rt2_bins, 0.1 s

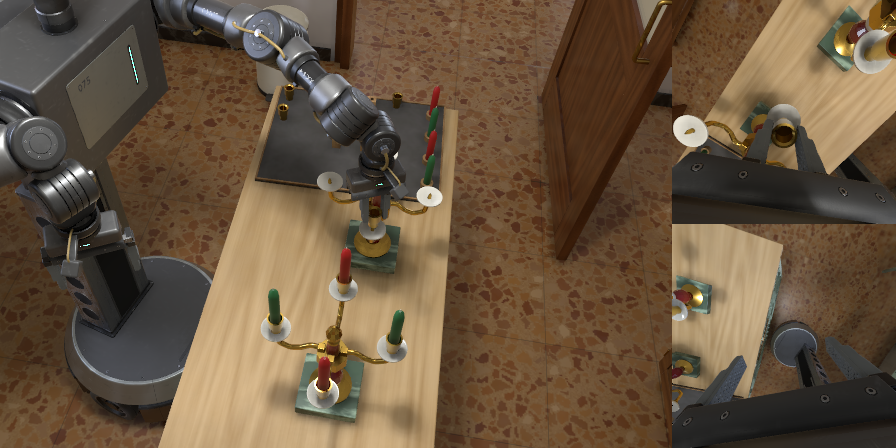R 361 -360 1240, 0 0 -100, -72 -70 0, 110. L 700 62 1105, 9 -7 -99, -76 -65 -2, 31. Base. Camera 951 -783 2200, -23 57 -79, 91 41 4

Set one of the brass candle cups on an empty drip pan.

0 128 128 128 128 128 128 0 128 128 125 128 128 128 212 128 128 128
